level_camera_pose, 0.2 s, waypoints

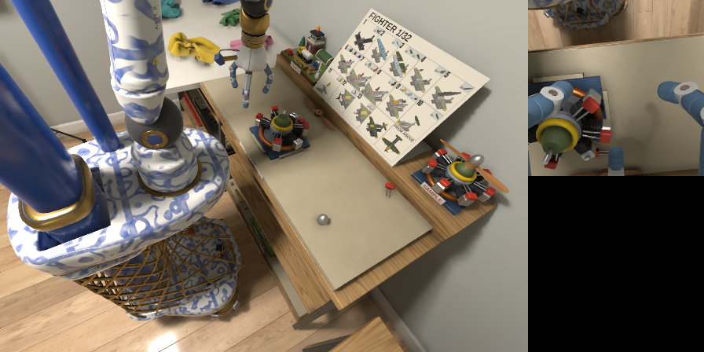R 1 459 662, -1 100 3, 12 -3 99, 92, tips 0 -55 147, 46 27 147, -46 27 147. Base. Camera 1451, 8 80 60, 99 -10 0
R500615416499600503512497599092t500500500i500500500m500500500 B500500500

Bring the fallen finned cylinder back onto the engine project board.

R489614422495599510549494587105t500494500i506503500m494503500
